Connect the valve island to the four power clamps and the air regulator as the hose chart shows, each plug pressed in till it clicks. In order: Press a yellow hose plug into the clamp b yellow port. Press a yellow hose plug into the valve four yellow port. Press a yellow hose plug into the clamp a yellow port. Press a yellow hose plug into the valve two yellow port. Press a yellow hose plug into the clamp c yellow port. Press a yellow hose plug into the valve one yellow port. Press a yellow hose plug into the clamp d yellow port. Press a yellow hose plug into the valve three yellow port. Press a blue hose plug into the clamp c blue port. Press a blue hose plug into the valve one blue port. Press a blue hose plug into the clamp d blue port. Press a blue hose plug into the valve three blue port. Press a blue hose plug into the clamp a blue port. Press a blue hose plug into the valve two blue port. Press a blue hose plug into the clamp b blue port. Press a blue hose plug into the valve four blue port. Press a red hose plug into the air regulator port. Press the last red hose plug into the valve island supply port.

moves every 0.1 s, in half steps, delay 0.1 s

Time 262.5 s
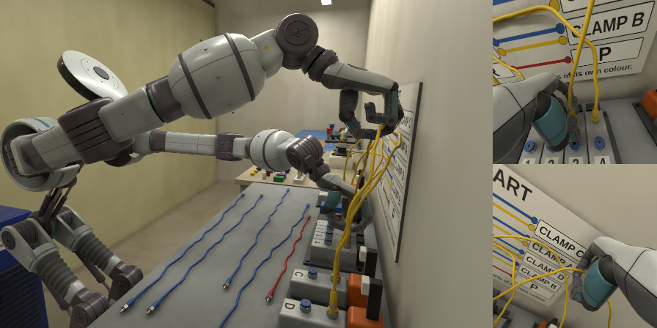C512 R562515399525597492592474470000t523550634i528565636m509556579e420514408 L568584441499594465400501504000t522456632i533432635m509444579e480548559

hold
hold
hold
hold
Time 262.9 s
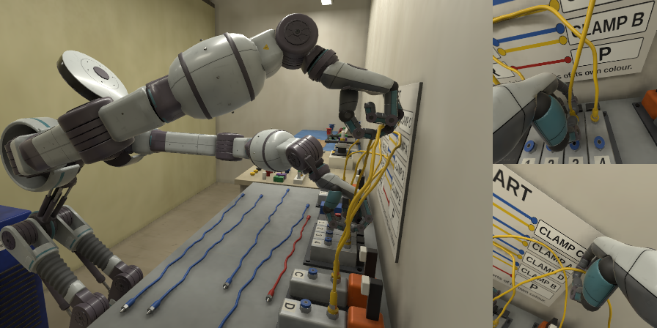C512 R562515399525597492592474470000t523550634i528565636m509556579e420514408 L568584441499594465400501504000t522456632i533432635m509444579e480548559

hold
L506516500e500498500
L506508500e500494500
L504502499
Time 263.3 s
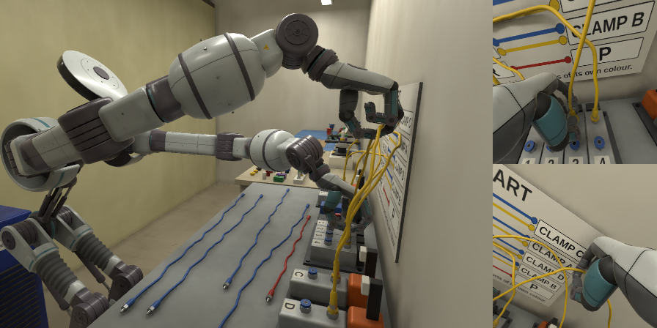C512 R562515399525597492592474470000t523550634i528565636m509556579e420514408 L568584441499594465400501504000t522456632i533432635m509444579e480547559

L504498499
L504496499
hold
hold
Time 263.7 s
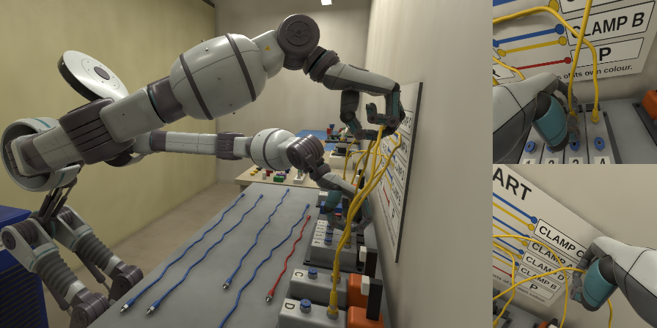C512 R563516399525597492592474470000t523550634i528565636m509556579e420514408 L568583441499594465400500504000t522456632i533432635m509444579e480546559

hold
hold
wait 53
Ri501494497 L504492501i497513493
R500500500499500502500t500498502i499502502m500499503 L504486501t504490496i497508495m500501503
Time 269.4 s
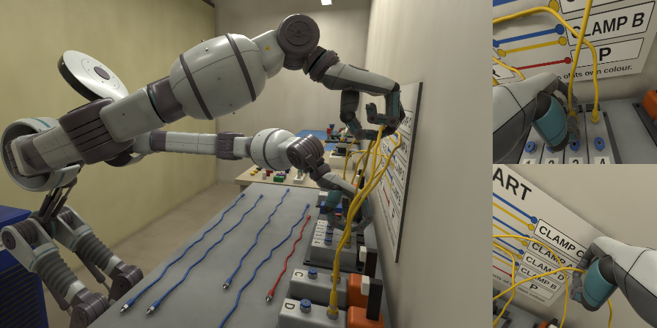C512 R563516399525597492592474470000t523550634i528565636m509556579e420514408 L568583441499594465400500504000t522456633i531432636m509444579e480546559

R497500501501500504500t498483509i497517507m500498509 L504476501t503499499i497499498m500500507
R495500503502500507500t498470511i495527511m500500510 L503466505t503505500i499491499m500503511
R492498504502500507500t499471509i495534509m500500508 L502450507t502505500i498490499m500501510
R492498504502500507500t499480505i496524505m500500507 L499450508t501505500i498491500m499500507
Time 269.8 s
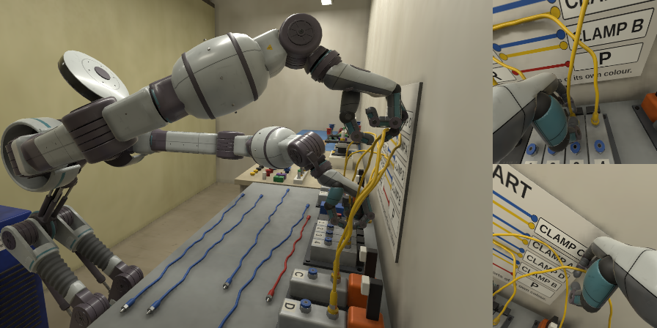C512 R562516399521598493593478470027t521525644i523590647m509555589e421513410 L569577442499594465400501504004t524460633i527424635m509447589e480543559

R493502502503500509500t500490502i499511501 L500450506i499497500m499499504e499472502
R496504501502500511500i500501500 L502446507t500501500e499468504
R495502503502500511500 L501448509m500500501e499472502
R492498504502500511500 L497454509e501474503
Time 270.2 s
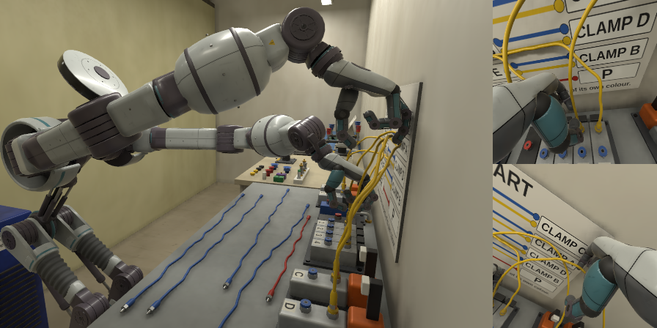C512 R560517400513599496594486469042t521516647i522601648m509554593e423511414 L569566444499594465400500504009t524463633i526421635m508446593e480537559

R493478502 L490468509
R496456501 L480486510
R495430503 L470488513
R489414507 L463488517
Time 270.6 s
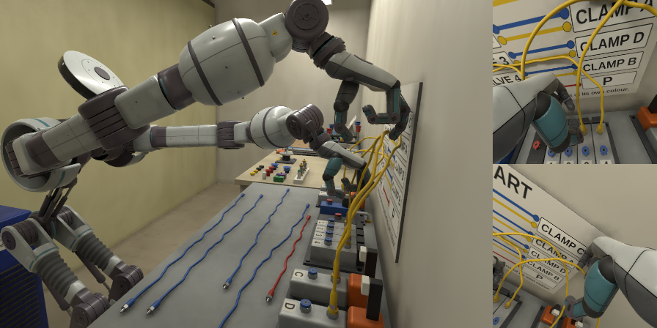C512 R559508400510599496594489469042t521516647i522600648m509554593e426504422 L565561446499594465400501504009t524463633i526421635m508446593e481535564

R468424514e482456502 L458486519
R443448519 L453486520
R425476517500500500500 L448490516
R416502518502496501500 L445496513e503496541
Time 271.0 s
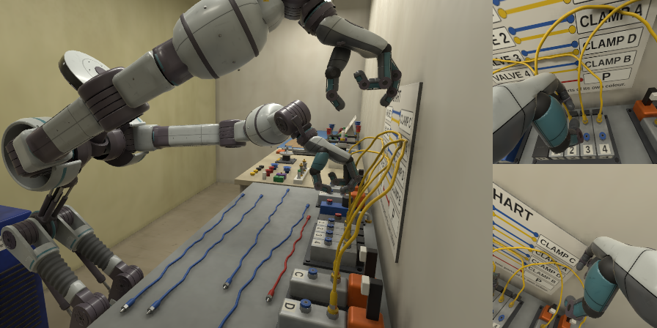C512 R551496404511599495594488469042t521516647i522600648m509554593e418500413 L557558450500593464400501504009t524463633i526421635m508446593e482535574

R414520524502492501500e424534399 L447500520504502501500e503494541
R409532531501486498500e421538404 L448506529506504502500e499498542
R407540532501484498500e421544410 L449514533506506500500e501504547
R411556525502484501500e427552423 L453526539509506499500e500508549
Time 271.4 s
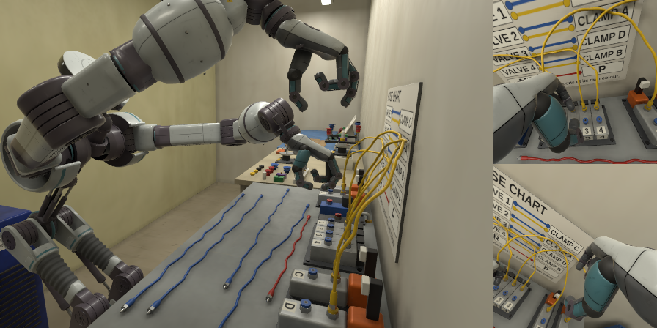C512 R532500409514599495596486476042t521516647i522600648m509554593e401508392 L545558455500594467400502505009t524463633i526421635m508446593e482535583

R424570519503484503500e437552437 L458534538511508499500e499510546
R439586511504486506500e446552448 L462538538513510500500e498512544
R451596509504488508500e451554456 L464536538513510500500e497508539
R454600506502488507500e456552462 L463534540511508499500e496506543
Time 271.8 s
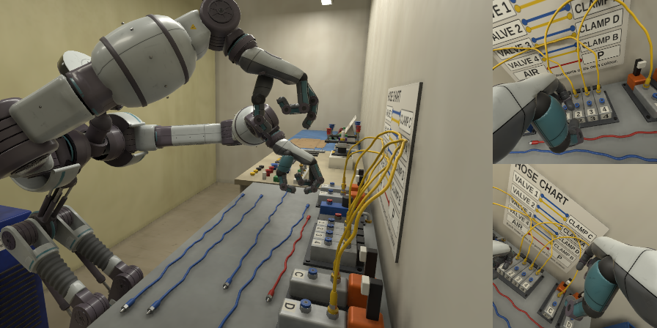C512 R516516413513599497598487486042t521516647i522600648m509554593e388519380 L535565464500596474401504511009t524463633i526421635m508446593e482537593

R454598506502488507500e456548466 L463534542511508498500
R454598506502490507500e453548470 L461536542511510498500
R456596506502490507500e453546471 L461534540511510498500
R456598506502488507500e452546473 L463534540513508498500
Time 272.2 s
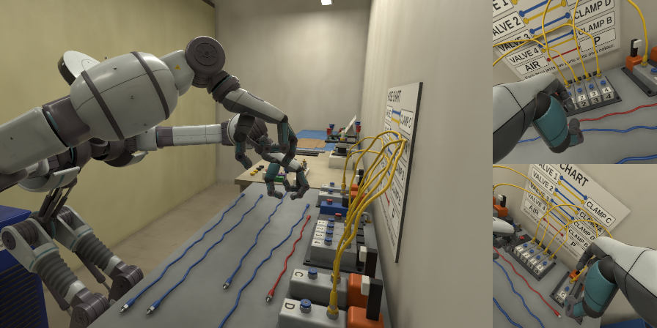C512 R505539415509600498599491495042t521516647i522600648m509554593e378530373 L526574474502598482402506519009t524463633i526421635m508446593e481539602

R456596506502488507500e451544475 L462534538513508500500
R454596504502490507500e452540480 L460536537511508499500e493506534
R456596504502490507500e453536482 L463532540511508498500e491502533
R455594508503490505500e453534484 L464530538511508498500e492502529
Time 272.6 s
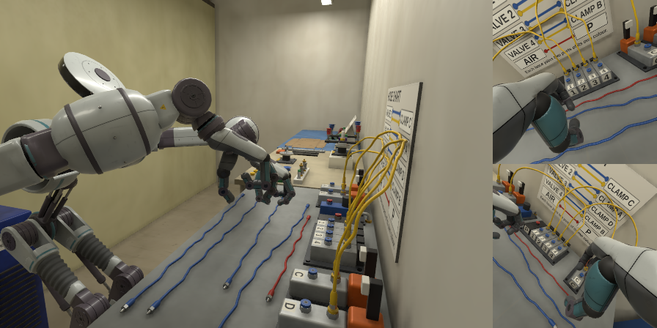C512 R497557416505600499600495502042t521516647i522600648m509554593e368538368 L519580482503599489403506524009t524463633i526421635m508446593e479540610

R456596506502490507500e455536485 L465534535511508499500e494506525
R459586503501490504500e460530489 L471524528509506499500
R465574503501492504500e463524490 L479518525507506498500
R473558504501494504500e475518494 L484516518504504499500
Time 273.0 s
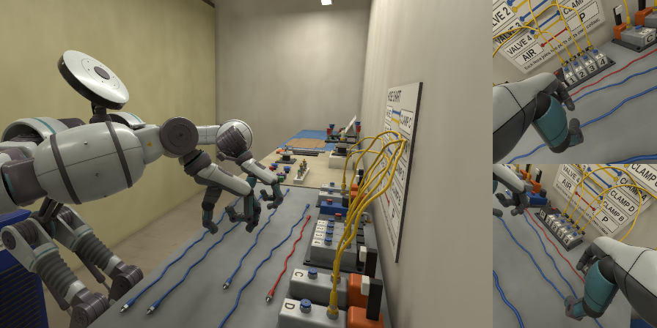C512 R486579417502600499600499510042t521516647i522600648m509554593e359545365 L512587490505600497405506530009t524463633i526421635m508446593e478541616

R484536503501496503500 L488510511504502501500
R493516502
L499502502
hold
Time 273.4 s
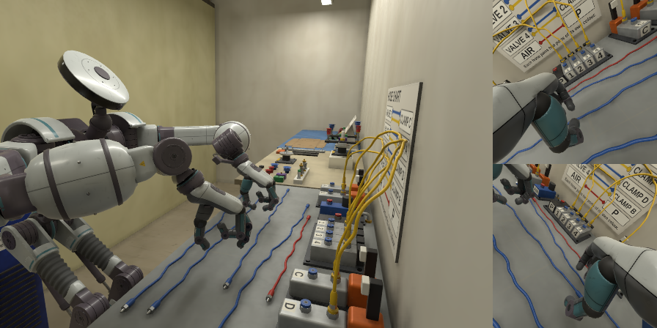C512 R484584417500600500599500512042t521516647i522600648m509554593e356546365 L510588491505600498405505531009t524463633i526421635m508446593e477542617

hold
L507512492
L512524483500502500500
L516538478
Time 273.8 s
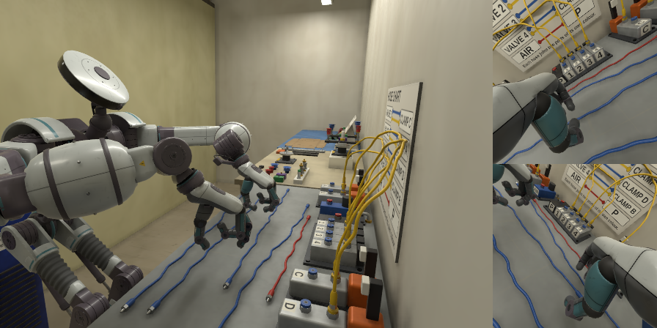C512 R484583417500600500599500512042t521516647i522600648m509554593e356546365 L511591490505600498405505532009t524463633i526421635m508446593e478543615

L516542478
L511540485e503516484
L507534492501502498500e501510496
L501528496
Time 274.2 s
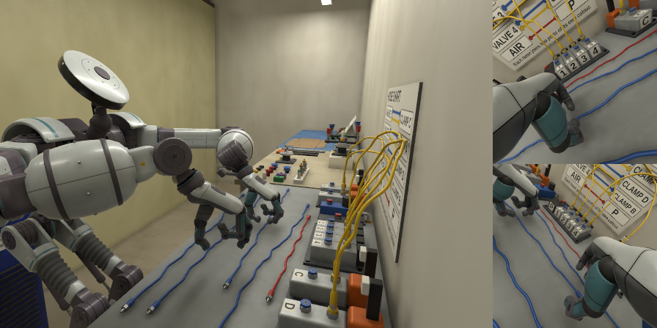C512 R484584417500600500599500512042t521516647i522600648m509554593e357546365 L514599486505600499406505533009t524463633i526421635m508446593e479547612

L500520500
L502508501
L500502500
hold
hold
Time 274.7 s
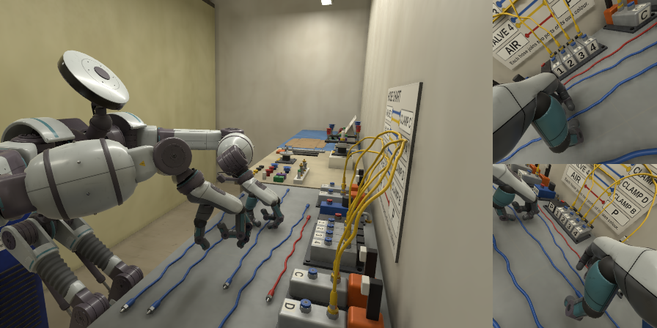C512 R484584417500600500599500512042t521516647i522600648m509554593e356546365 L514602486505600499406505533009t524462633i526421635m508446593e479548612

Lt500499500i500502500
Lt500496500i500505500
L500502500
Li501505500
Lt500497500i500505500
L500504500
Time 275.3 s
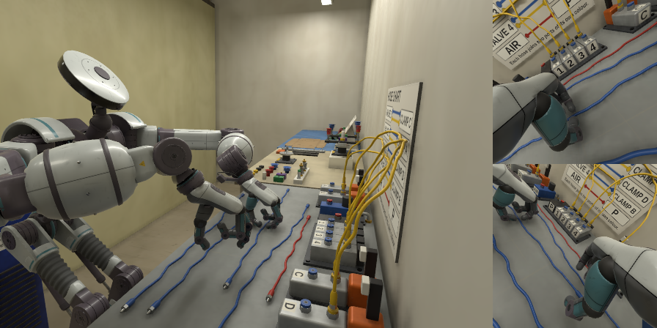C512 R484584417500600500599500512042t521516647i522600648m509554593e356546365 L514602486505600499406505533002t524459633i527426635m508446593e479548612

Lt500497500i500504500
L500502500t500497501i500504501
Lt500497501i500504501
Lt500496500i500504500
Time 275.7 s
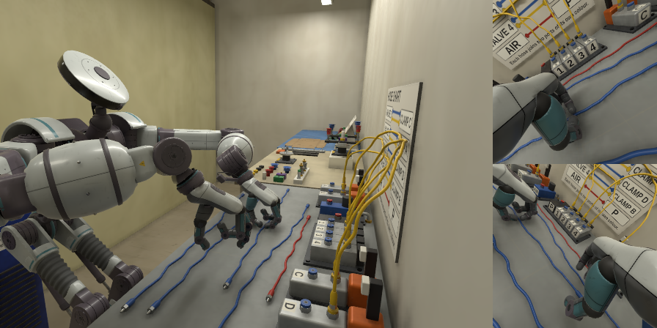C512 R484584417500600500599500512042t521516647i522600648m509554593e356546365 L514602486505600499406505533000t524455633i527431635m508446593e479548612

L500504500t500496500i501505500
Lt500495500
Li501505499
Lt500498498i500502498
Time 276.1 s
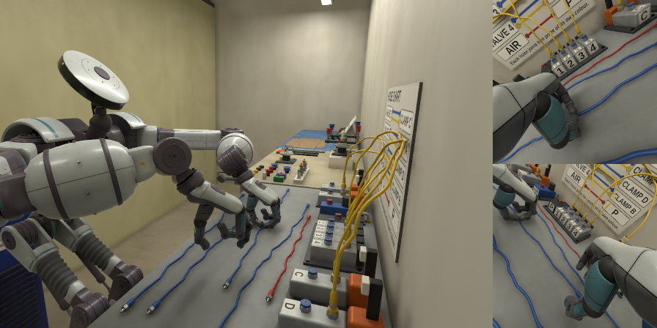C512 R484583417500600500599500512042t521516647i522600648m509554593e356546365 L514601486505600498406506533000t524453634i528434636m508446593e479548612

Lt501495497i501505497m500500497
L500506500500500500500t501494497i501506497m500501496
hold
Rt501502496i500498497 L500502500t501493497i501507497m500500496
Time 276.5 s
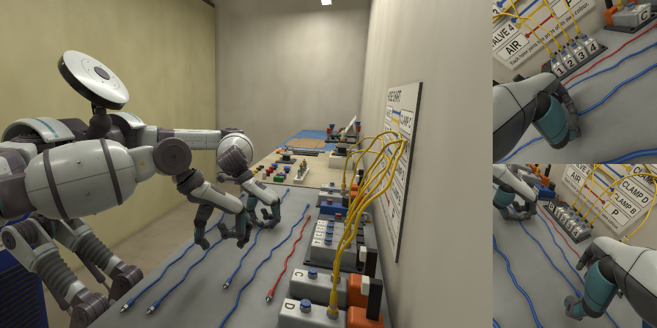C512 R484584417500600500599500512042t521516647i522600648m509554593e356546365 L514601486505600498406506533000t524453634i528434636m508447589e479548612

Rt502506491i501495492 L500492500t501491496i502509496m500500496
R501500503t503509487i503492488 L500478500t501491495m500500496
R501500504t502510491i503491491 L500460500i501509495m500500496
R501500504t501510495i502490495 L501446498m500500496
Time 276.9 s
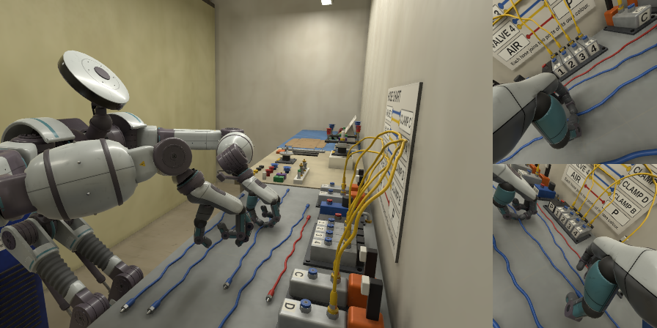C512 R484584418500600500599500512028t524525635i525592636m509554593e357546365 L514597486505600498406506533000t525453634i529434636m508447585e479547612

R501500504t500509499i501490499 L499430497m501500496e501462496
Ri500495500 L499418497m500500497e501452492
R501500504i500496500 L499404497m500499497e499448496
R503500505t500500499 L499398497500498500500e499448489
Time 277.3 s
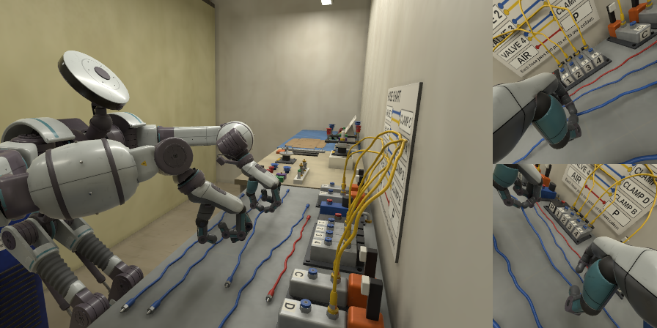C512 R484584418500600500599500512016t524533634i526583635m509554593e357546365 L514582486505600498406506533000t524453634i528434636m509446581e479537611

R503500505t500500499 L497394497m500498498e499448491
R503498505t500497500 L497394497e498448489
R501500504t500501499i500497499m500500498 L499394497e496446488
R501498504t500501500i500501500m499500500 L499394497e497446484
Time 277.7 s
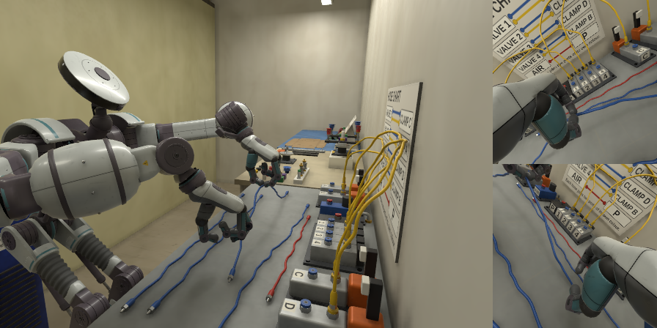C512 R485583420500600500599500512015t524532633i526581635m509554593e358546365 L513556485506600498405506532000t524453634i528434636m509444578e478526609

R501502504t500501500i500499500 L497404497e495454484
Rt500501501i500501501m500500501 L499416497502498501500e494456485
R501500503 L501432498
R501498503i500501500 L501442498
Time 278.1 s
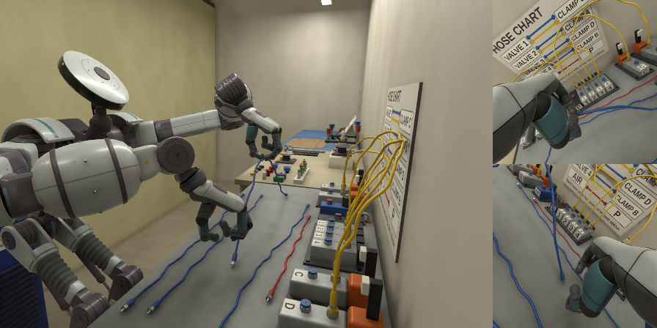C512 R485584420500600500599500512014t524534633i526581636m508554593e359546365 L513539485505600498405505531000t524453634i528434636m509444578e477516605

L498460499
R501500503 L500472500
L500486500
hold
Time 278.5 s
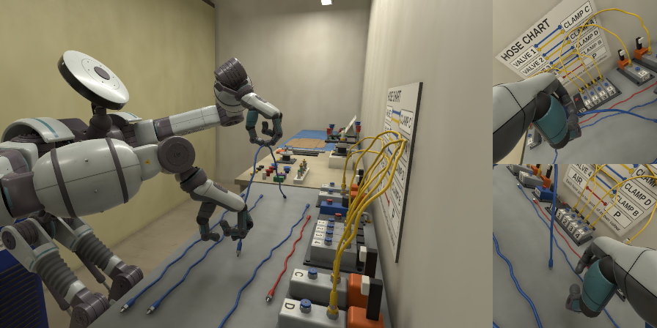C512 R485583421500600500599500512014t524534634i526582635m509554593e359546365 L512531485505600499405505531000t524453634i528434636m509444578e477514604

hold
hold
hold
hold
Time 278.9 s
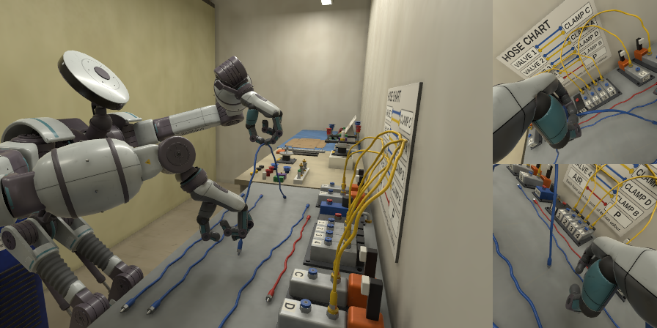C512 R485583421500600500599500512014t524534634i526582635m509554593e359546365 L512531485505600499405505531000t524453634i528434636m509444578e477514604

R504506508500506500500
R508512515502514501500
R512518521502522501500
R514520526502526501500
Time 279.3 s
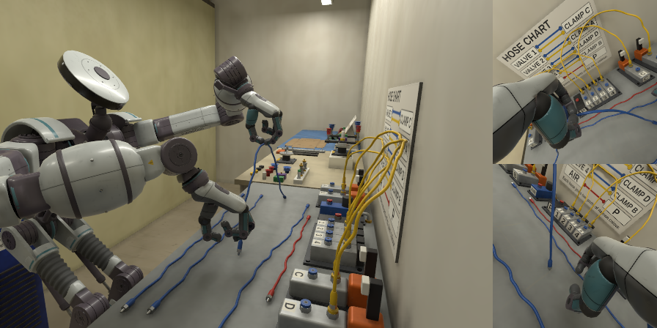C512 R487586424500600501600500499014t524534634i526582635m509554593e362547366 L512531485505600499405505531000t524453634i528434636m509444578e477514604

R514524532503528499500
R516526535503532499500
R516528535502532501500e544504515
R516526533502530501500
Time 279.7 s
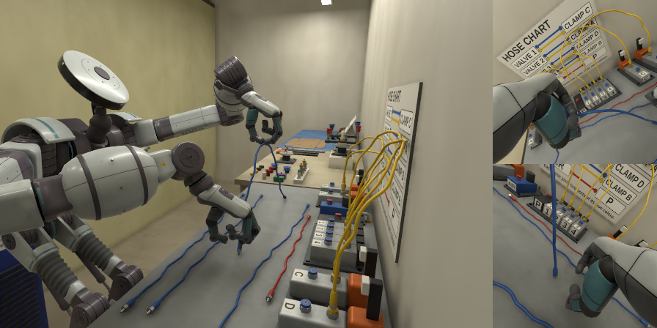C512 R490591431500600503598500479014t524534634i526582635m509554593e370549369 L512531485505600499405505531000t524453634i528434636m509444578e477514604

R516528535500522500500
R515534537500514500500
R511528529
R508518520
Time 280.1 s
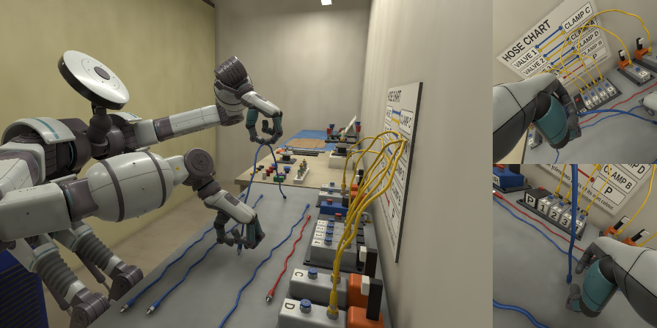C512 R493597438501600504594500467014t524534634i526582635m509554593e378552372 L513531485505600499405505531000t524453634i528434636m509444578e477514604

R503508509500500500500
R499502504
hold
R500500500
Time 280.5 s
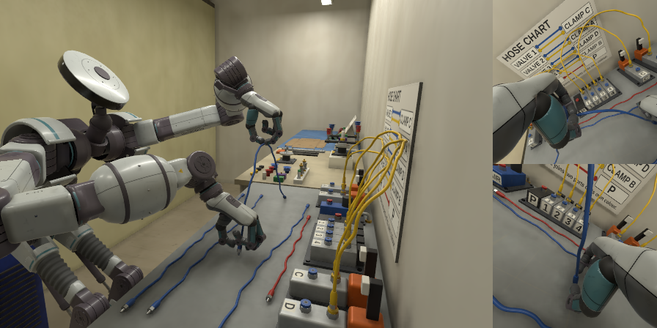C512 R494599439501600504594500467014t524534634i526582635m509554593e379553372 L512531485505600499405505531000t524453634i528434636m509444578e477514604

Rt500502500i500498500
R501500503t500505500i500495500
R501500503
R501500503i501495500
Ri501495500
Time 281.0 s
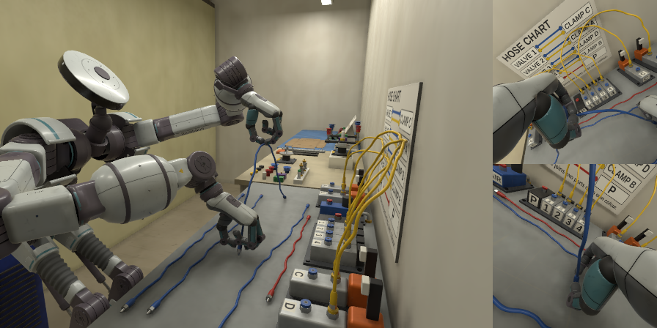C512 R494599440501600504594500467007t524539634i526577635m509554593e379553373 L512531485505600499405505531000t524453634i528434636m509444578e477514604

Rt500501500i501495500
Rt500502500i500495500
Rt500504500i500495500
Rt500504500i500495500
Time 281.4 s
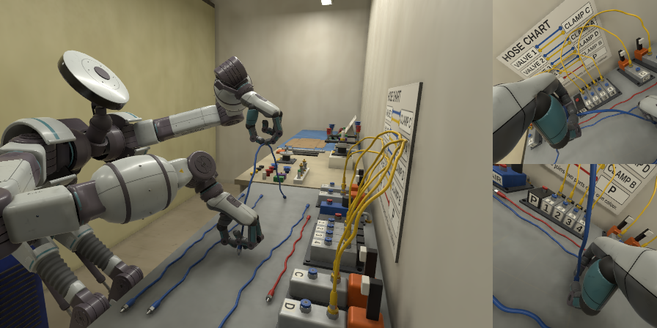C512 R494599440501600504594500467002t524541634i527571636m509554593e379553373 L512531485505600499405505531000t524453634i528434636m509444578e477514604

Rt500500499i500499499
Rt501504497i501496497m500500498
Rt501508495i501493495m500499496
Rt502511495i502490495
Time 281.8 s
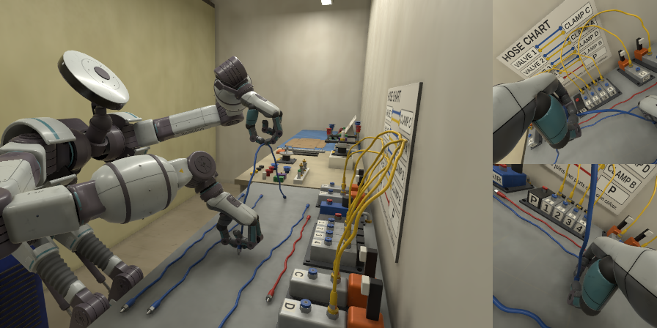C512 R494599440501600504594500467000t524542632i527570635m509554590e379553373 L512531485505600499405505531000t524453634i528434636m509444578e477514604

Rt501510496m500500496
Rt501510496i502490495m500500496
Rm500500496
Rm500500496
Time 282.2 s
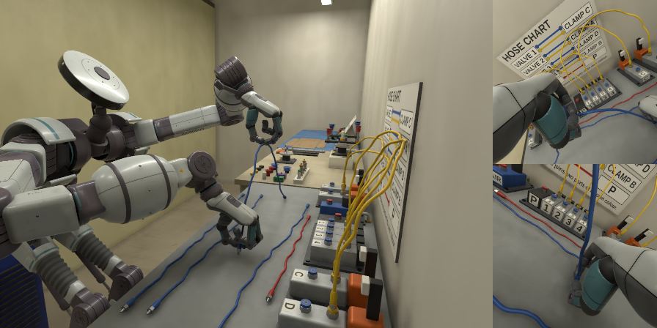C512 R494599440501600504594500467000t524542633i527570635m509554586e379553373 L512531485505600499405505531000t524453634i528434636m509444578e477514604

R500496500m500500496 L501500498
R501482496501502498500 L503496491
R505466491503504499500m500500496e497482497 L506492483498498499500
R507448485503506497500e497474497 L507488473
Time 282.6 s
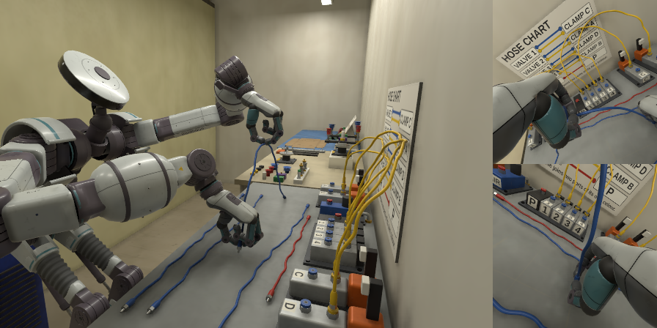C512 R495594439502600505594500465000t524542633i527570635m509554581e379551372 L513530482505600498405506530000t524453634i528434636m509444578e477513602

R510434482505508497500e499474497 L508484465501498498500
R519422468508514494500m500502498e499474497 L510482457501498498500e501480458
R529424451511520493500 L513478449499496497500e499476447
R538446432514526490500 L517476444e499480441
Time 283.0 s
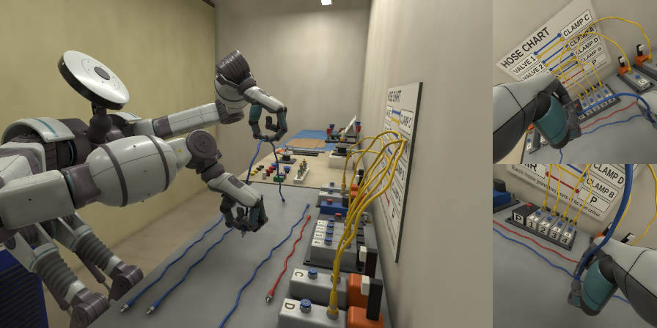C512 R499579432507599510590499456000t524542633i527570635m509556579e378545372 L516526474506600498404506529000t524453634i528434636m509444578e477509592

R544474420515530488500 L517474438499496497500e497480434
R548488415515532486500 L517474436499496497500e495478429
R550492415515532486500 L517474438499496497500
R546494419515530486500 L514478446499496496500
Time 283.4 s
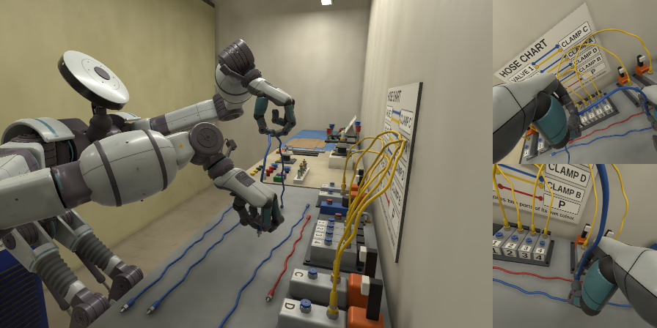C512 R509575415519596519577498437000t524542633i527570635m509556579e377547371 L519520460506600498404507526000t524453634i528434636m509444578e476505577

R544494424515530486500 L513478454499496496500
R537496434513526487500e498504499 L511482461
R531496447510520491500 L508486469499498497500
R522496461507516492500 L508490477
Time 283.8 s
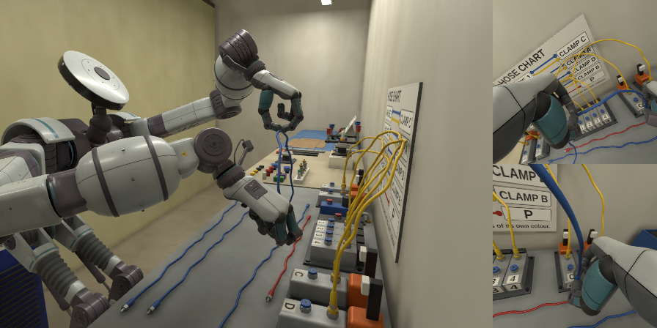C512 R519573399531592525563500422000t524542633i527570635m509556579e377548371 L522516451508600498403508524000t524453634i528434636m509444578e474503567

R515498475504512493500 L505492485
R509500486 L503496492
hold
L500500500
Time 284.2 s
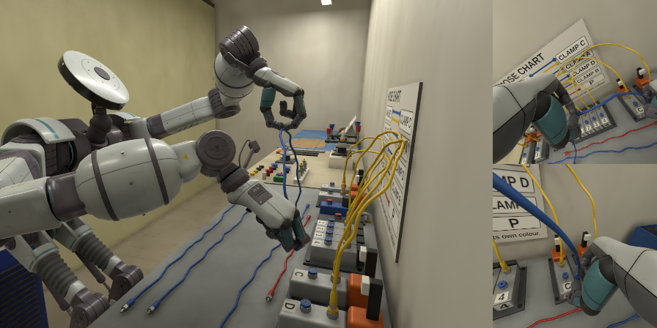C512 R520573397534591525560500420000t524542633i527570635m509556579e378549372 L523515449508600498403509524000t524453634i528434636m509444578e474502564

L500500500500498500500
hold
hold
hold
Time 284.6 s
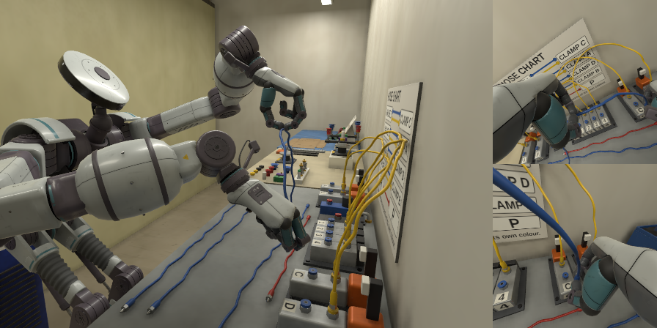C512 R520573397534591525560499420000t524542633i527570635m509556579e378549372 L523515449508600498403509523000t524453634i528434636m509444578e473502564

hold
hold
hold
hold
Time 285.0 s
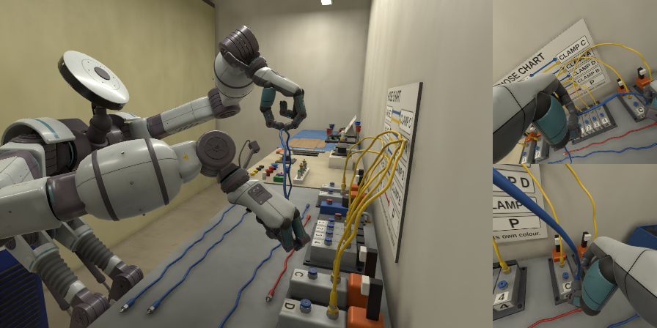C512 R520573397534591525560499420000t524542633i527570635m509556579e378549372 L523515449508600498403509523000t524453634i528434636m509444578e473502564

hold
hold
hold
hold
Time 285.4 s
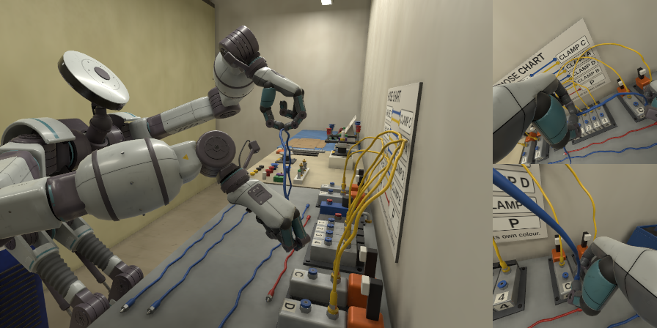C512 R520573397534591525560499420000t524542633i527570635m509556579e378549372 L523515449508600498403509523000t524453634i528434636m509444578e473502564

R516504497 L511508498
R532510494499500502500 L525516496
R545516492 L536524493e501508496
R551518492 L540526493
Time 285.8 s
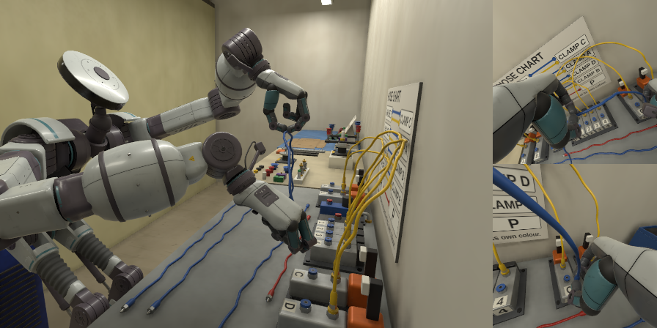C512 R528576395533591525560500420000t524542633i527570635m509556579e383550374 L529519448508600498403508523000t524453634i528434636m509444578e474503563

R544518494 L534520494
R534518494498502499500 L527518494
R518516496 L518514496
R507516498 L514510496
